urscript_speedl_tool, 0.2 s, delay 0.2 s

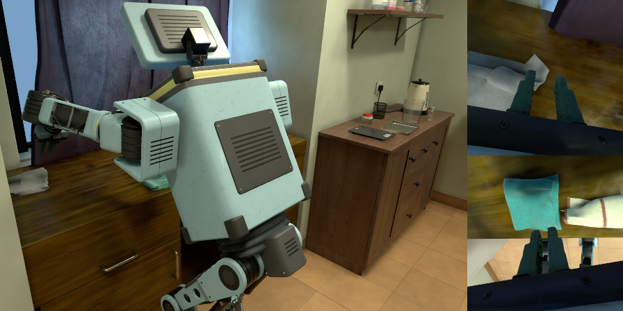R -225 508 1384, -23 94 -25, 64 34 68, 9. L -737 527 1375, -48 84 26, 63 12 77, 26. Base. Camera 1399, 1 36 93, 100 -4 0

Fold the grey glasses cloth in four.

speedl(in_tool([0.000, 0.000, 0.000, 0.00, 0.00, 0.00]), a=5) # right
rq_move(233) # right
speedl(in_tool([0.005, -0.043, 0.117, -0.22, 0.05, 0.00]), a=5) # left
rq_move(188) # left
set_base([0.000, 0.000, 0.00])
